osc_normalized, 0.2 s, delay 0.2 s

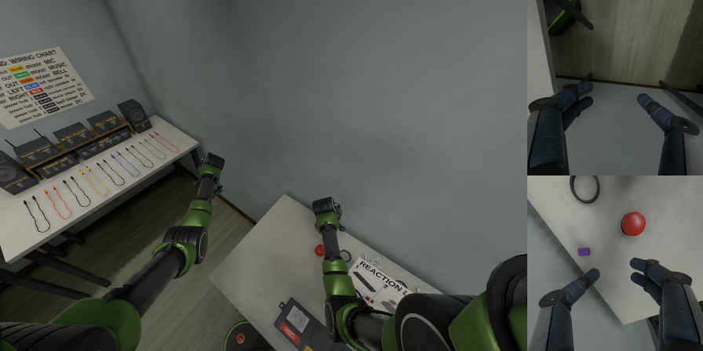R 524 -325 130, 0 0 -100, -43 90 0, 42, tips 0 -30 146, 12 29 147, -12 29 147. L 728 220 207, 0 0 -100, 66 75 0, 62, tips 0 40 145, 12 -39 146, -12 -39 146. Base. Camera 114 -5 995, 66 -4 -75, -6 -100 0

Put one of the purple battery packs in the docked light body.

[0.077, -0.160, -0.110, -0.091, -0.042, -0.014, 0.33, 0.000, 0.000, 0.000, 0.000, 0.000, 0.000, 0.000, 0.000, 0.000, -0.002, -0.002, 0.002, 0.000, 0.000, 0.000, 0.02, 0.000, 0.000, 0.000, 0.000, 0.000, 0.000, 0.000, 0.000, 0.000, 0.000, 0.000, 0.000]
